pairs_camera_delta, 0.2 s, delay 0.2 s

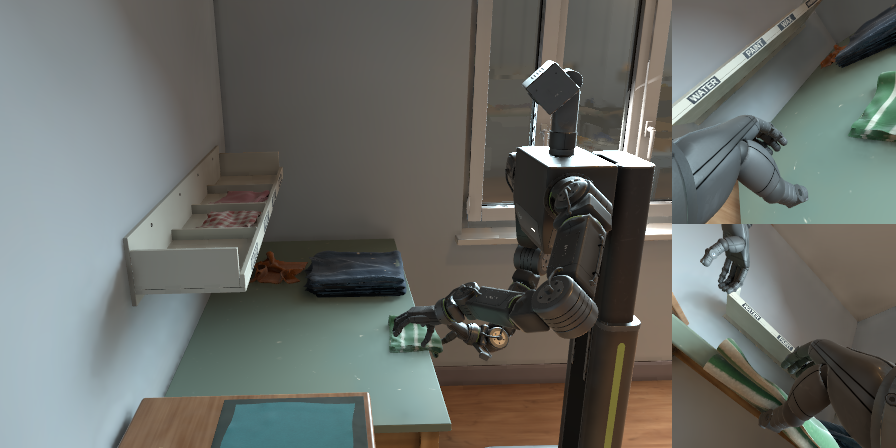R 272 324 1747, -93 35 12, -37 -89 -29, 61, tips 13 3 105, 17 76 105, 4 77 105, -11 77 102, -24 86 87. L 193 288 1518, -28 86 43, 86 43 -28, 56, tips 13 -5 104, 18 -74 105, 3 -74 105, -11 -74 102, -24 -76 91. Base. Camera 867, -2 -95 -31

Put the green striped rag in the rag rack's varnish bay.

R: position x=+6 y=+5 z=+2 rotation rx=+0.0 ry=+0.0 rz=-0.1 grip=-13 thumb thumb_x=+0 thumb_y=+6 thumb_z=+0 index index_x=+0 index_y=-8 index_z=+0 middle middle_x=+0 middle_y=-8 middle_z=+0 ring ring_x=+0 ring_y=-8 ring_z=+0 little little_x=+0 little_y=+1 little_z=-1 | L: position x=+0 y=+0 z=+0 grip=-1 thumb thumb_x=+0 thumb_y=+0 thumb_z=+0 index index_x=+0 index_y=+0 index_z=+0 middle middle_x=+0 middle_y=+0 middle_z=+0 ring ring_x=+0 ring_y=+0 ring_z=+0 | base forward=+0 left=+0 turn_left=+0.0
